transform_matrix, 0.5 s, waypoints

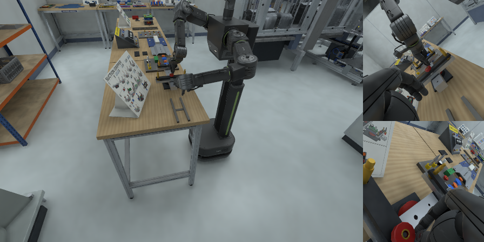R 433 32 1015, -2 1 -100, 29 -96 -2, 0, tips 9 37 103, 15 43 105, 6 37 54, -8 36 48, -18 35 43. L 445 355 1070, -1 -34 -94, -1 94 -34, 52, tips 13 -7 105, 20 -71 106, 6 -72 105, -9 -34 55, -18 -33 50. Base. Camera 655 1177 1595, -19 -71 -67, -97 23 2
right matrix: 0.958 0.287 -0.021 0.433 0.288 -0.958 0.013 0.032 -0.017 -0.019 -1.000 1.015; gripper: 0.000; thumb: 0.009 0.037 0.103; index: 0.015 0.043 0.105; middle: 0.006 0.037 0.054; ring: -0.008 0.036 0.048; little: -0.018 0.035 0.043
left matrix: -1.000 -0.005 -0.005 0.445 -0.003 0.940 -0.341 0.355 0.006 -0.341 -0.940 1.070; gripper: 0.052; thumb: 0.013 -0.007 0.105; index: 0.020 -0.071 0.106; middle: 0.006 -0.072 0.105; ring: -0.009 -0.034 0.055; little: -0.018 -0.033 0.050
base: 0.000 0.000 0.000

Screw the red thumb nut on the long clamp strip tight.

right matrix: 0.840 0.542 0.000 0.433 0.542 -0.840 0.001 0.033 0.000 -0.001 -1.000 1.067; gripper: 0.010; thumb: 0.013 0.023 0.105; index: 0.013 0.055 0.105; middle: 0.006 0.036 0.062; ring: -0.008 0.034 0.055; little: -0.017 0.033 0.050
left index: 0.020 -0.072 0.106; ring: -0.009 -0.034 0.056; little: -0.017 -0.033 0.050
